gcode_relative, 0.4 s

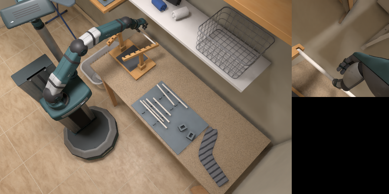R 11 768 279, -4 14 -99, 0 99 14, 26, tips 15 27 124, 21 67 125, 4 67 125. Base. Camera 883 70 1531, -32 26 -91, 67 74 -3

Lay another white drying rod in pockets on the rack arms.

G91 G1 X-0.3 Y-0.2 Z0.3 A0.0 B0.0 C0.0 S25.7
M100 (base) 43.1 0.0 0.0
